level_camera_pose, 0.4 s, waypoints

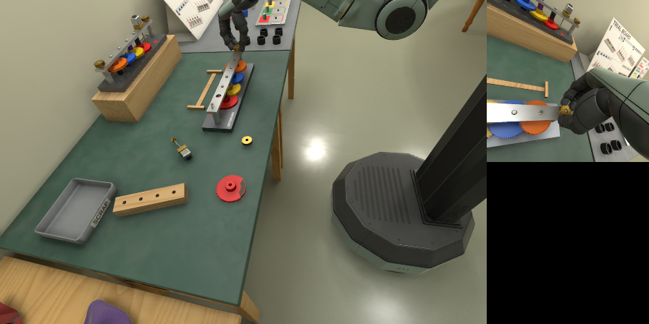R -79 391 802, -1 100 0, -73 0 68, 19, tips 20 37 148, 31 75 150, 8 75 149, -14 52 67. Base. Camera 1310, -12 78 61, 99 15 0
R480598450499600500427500568019t500500500i500500500m500500500r500500500 B500500500

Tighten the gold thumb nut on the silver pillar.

R480598451500600500478500597003t501512496i499494498m500496499
